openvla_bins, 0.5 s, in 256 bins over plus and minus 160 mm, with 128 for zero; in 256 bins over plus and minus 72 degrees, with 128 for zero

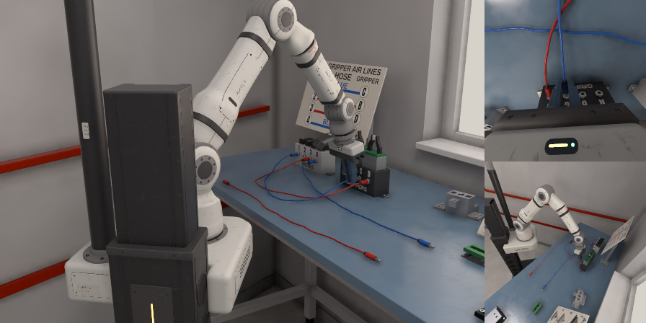R 331 48 1550, 24 89 39, -48 -24 85, 11. Base. Camera 539, -2 -96 -28

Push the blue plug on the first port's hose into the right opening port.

134 128 131 128 128 128 0 128 128 128
